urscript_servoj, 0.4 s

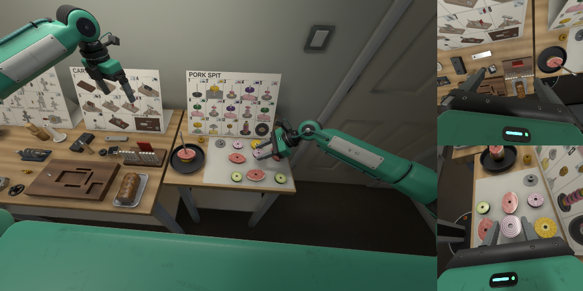R joints 53 51 -69 105 -80 55 -53, 542 -134 69, 0 71 -71, 100 1 0, 49. L joints 91 60 -77 94 91 -104 15, 600 402 283, 0 0 -100, -33 -94 0, 110. Torso joints 699. Base. Head 5 52. Camera 130 6 623, 62 5 -79, 8 -100 0
servoj([0.9324, 0.8962, -1.2118, 1.8252, -1.3887, 0.9574, -0.9163]) # right
rq_move(142) # right
servoj([1.5856, 1.0475, -1.3467, 1.6376, 1.5946, -1.8074, 0.2560]) # left
rq_move(0) # left
set_torso([0.699])
set_base([0.000, 0.000, 0.0000])
set_head([0.0789, 0.9013])

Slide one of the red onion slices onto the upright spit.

servoj([1.0472, 0.7911, -1.2521, 1.8901, -1.4725, 0.9630, -0.6836]) # right
rq_move(154) # right
servoj([1.5869, 1.0473, -1.3462, 1.6374, 1.5953, -1.8089, 0.2562]) # left
set_torso([0.698])
set_base([0.000, 0.000, 0.0003])
